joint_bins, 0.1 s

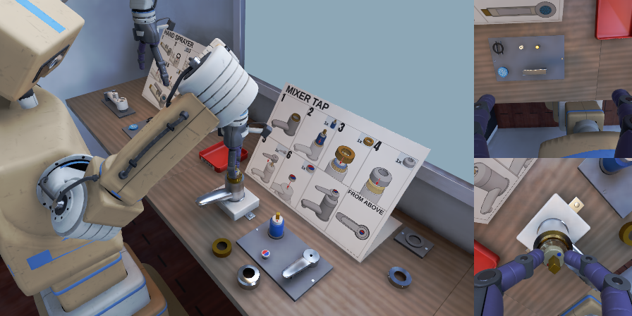R joints 139 21 -123 102 -68 38 -55, 400 -214 125, 0 0 -100, -76 -65 0, 20, tips 0 -17 146, 0 19 146. L joints 155 1 -126 75 -84 66 -123, 382 148 271, 0 0 -100, 0 -100 0, 126, tips 0 75 146, 0 -74 147. Torso joints 380. Base. Camera -17 -727 677, 50 61 -62, 77 -64 0

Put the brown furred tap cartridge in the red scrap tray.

129 127 128 126 127 130 126 10 128 129 128 128 127 128 128 128 128 128 128 128 128 255 128 128 128 128 128 128 128 128 128 128
